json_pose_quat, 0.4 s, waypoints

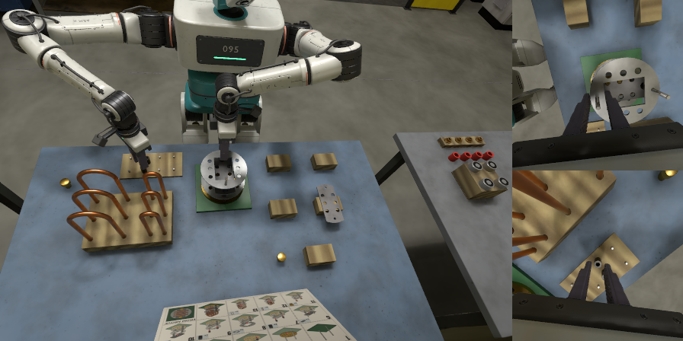R 362 -293 70, 0 0 -100, -77 -64 0, 27. L 368 -21 136, 4 0 -100, 100 4 4, 32. Base. Camera 898 -77 872, -52 18 -84, 11 98 15
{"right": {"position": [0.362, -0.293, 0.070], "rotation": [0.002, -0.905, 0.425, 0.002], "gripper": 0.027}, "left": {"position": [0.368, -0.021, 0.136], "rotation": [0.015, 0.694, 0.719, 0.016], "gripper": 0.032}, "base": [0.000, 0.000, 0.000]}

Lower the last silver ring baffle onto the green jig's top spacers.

{"left": {"position": [0.368, -0.021, 0.133], "rotation": [0.015, 0.692, 0.722, 0.011], "gripper": 0.047}}
